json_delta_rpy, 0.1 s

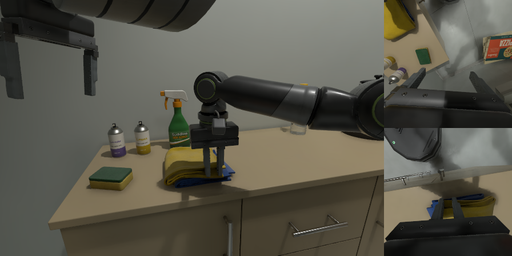R 502 -136 43, 1 -2 -100, 76 65 -1, 20. L 667 103 266, 10 12 -99, -21 97 9, 110. Camera 299 244 286, 55 -79 -29, -83 -56 -4

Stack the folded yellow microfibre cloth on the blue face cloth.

{"right": {"grip": 0.15}}
